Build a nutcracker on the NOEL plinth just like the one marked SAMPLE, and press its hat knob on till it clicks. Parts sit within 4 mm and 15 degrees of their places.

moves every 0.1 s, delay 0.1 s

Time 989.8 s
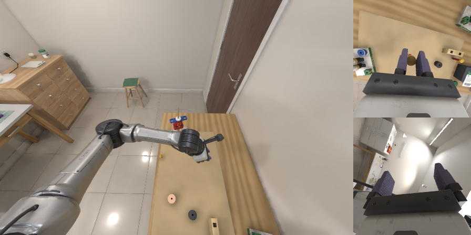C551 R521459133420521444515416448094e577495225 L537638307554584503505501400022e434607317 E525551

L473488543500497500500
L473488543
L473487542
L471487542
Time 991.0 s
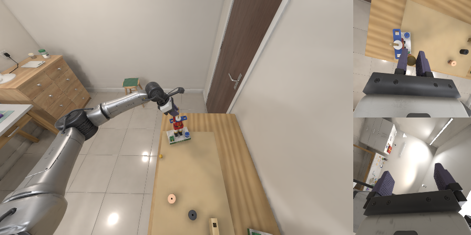C551 R521459133420521444515416448094e577495225 L500624362554584505509500400022e407593317 E525551

L487510520
L493514511
L498512505
L499506502
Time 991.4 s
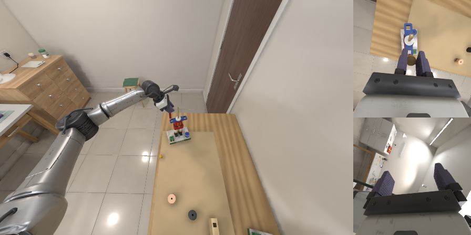C551 R521459133420521444515416448094e577495225 L495629370553584505509500400022e408593316 E525551

L500502501
L499501501
hold
hold
hold
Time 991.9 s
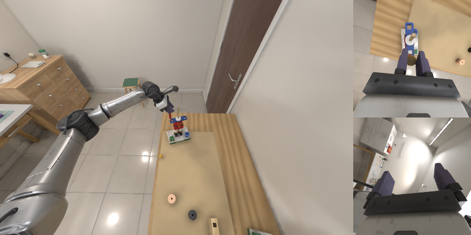C551 R521459133420521444515416448094e577495225 L495630371553584505509500400022e408594316 E525551

L502500500
L503500499
L504500499
L504500499
L504501500
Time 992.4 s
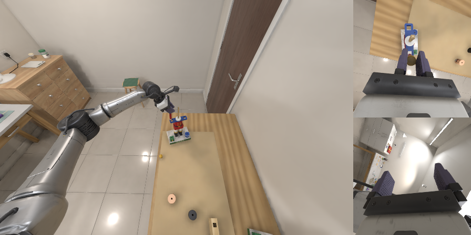C551 R521459133420521444515416448094e577495225 L496630370553584505509500400022e408594316 E525551

L503501500
L502502500
L501502500
L500503500
